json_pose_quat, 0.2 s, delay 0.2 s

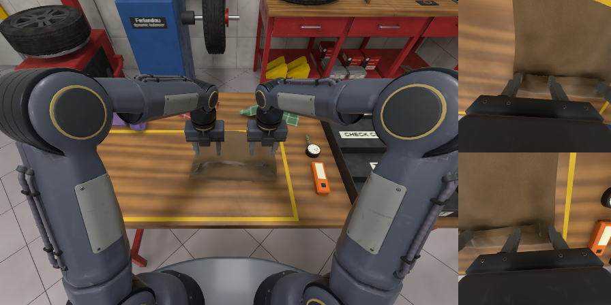R 476 -108 69, 0 -1 -100, 0 -100 1, 59. L 479 70 66, 0 0 -100, 1 -100 0, 58. Base. Head 0 52. Camera 48 0 615, 61 0 -79, 0 -100 0
{"right": {"position": [0.476, -0.108, 0.069], "rotation": [0.003, 1.000, 0.002, 0.000], "gripper": 0.059}, "left": {"position": [0.479, 0.070, 0.066], "rotation": [0.000, 1.000, 0.003, 0.002], "gripper": 0.058}, "base": [0.000, 0.000, 0.000], "head": [0.001, 0.909]}

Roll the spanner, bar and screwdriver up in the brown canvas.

{"right": {"position": [0.436, -0.098, 0.055], "rotation": [0.000, 1.000, 0.002, -0.001]}, "left": {"position": [0.436, 0.059, 0.052], "rotation": [0.001, 1.000, 0.003, 0.000]}, "base": [0.000, 0.000, -0.001]}
